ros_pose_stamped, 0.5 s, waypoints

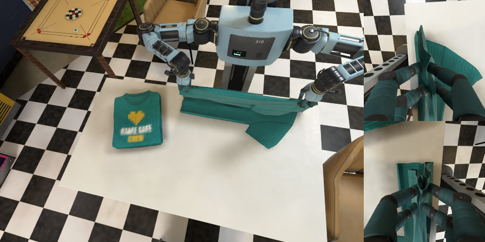R 289 -284 192, -17 0 -99, -99 0 17, 0, tips 18 -7 129, 19 9 129, -19 1 126, -19 -16 128. L 290 290 192, -16 0 -99, 99 -1 -16, 0, tips 19 7 130, 19 -8 130, -19 5 127, -19 20 129. Base. Camera 870 -95 1064, -39 -17 -91, -21 97 -10
right_pose: {position: {x: 0.2889, y: -0.2842, z: 0.1919}, orientation: {x: 0.705, y: -0.704, z: -0.060, w: 0.058}}
right_gripper: {position: 0.0000}
right_thumb: {thumb_x: 0.0182, thumb_y: -0.0073, thumb_z: 0.1295}
right_index: {index_x: 0.0186, index_y: 0.0089, index_z: 0.1294}
right_middle: {middle_x: -0.0186, middle_y: 0.0013, middle_z: 0.1261}
right_ring: {ring_x: -0.0186, ring_y: -0.0164, ring_z: 0.1281}
left_pose: {position: {x: 0.2904, y: 0.2903, z: 0.1924}, orientation: {x: -0.707, y: -0.703, z: 0.058, w: 0.058}}
left_gripper: {position: 0.0000}
left_thumb: {thumb_x: 0.0188, thumb_y: 0.0074, thumb_z: 0.1301}
left_index: {index_x: 0.0186, index_y: -0.0083, index_z: 0.1296}
left_middle: {middle_x: -0.0186, middle_y: 0.0048, middle_z: 0.1267}
left_ring: {ring_x: -0.0186, ring_y: 0.0199, ring_z: 0.1290}
base: {forward: 0.0000, left: 0.0000, turn_left: 0.000}

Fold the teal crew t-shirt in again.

right_pose: {position: {x: 0.3313, y: -0.2853, z: 0.1504}, orientation: {x: 0.705, y: -0.703, z: -0.069, w: 0.067}}
right_thumb: {thumb_x: 0.0184, thumb_y: 0.0211, thumb_z: 0.1106}
right_index: {index_x: 0.0186, index_y: -0.0304, index_z: 0.0982}
right_middle: {middle_x: -0.0186, middle_y: -0.0274, middle_z: 0.1022}
right_ring: {ring_x: -0.0186, ring_y: 0.0162, ring_z: 0.1079}
left_pose: {position: {x: 0.3327, y: 0.2897, z: 0.1493}, orientation: {x: -0.706, y: -0.702, z: 0.068, w: 0.067}}
left_thumb: {thumb_x: 0.0187, thumb_y: -0.0214, thumb_z: 0.1111}
left_index: {index_x: 0.0186, index_y: 0.0307, index_z: 0.0986}
left_middle: {middle_x: -0.0186, middle_y: 0.0353, middle_z: 0.0979}
left_ring: {ring_x: -0.0186, ring_y: -0.0170, ring_z: 0.1069}
base: {forward: -0.0001, left: 0.0001, turn_left: 0.000}
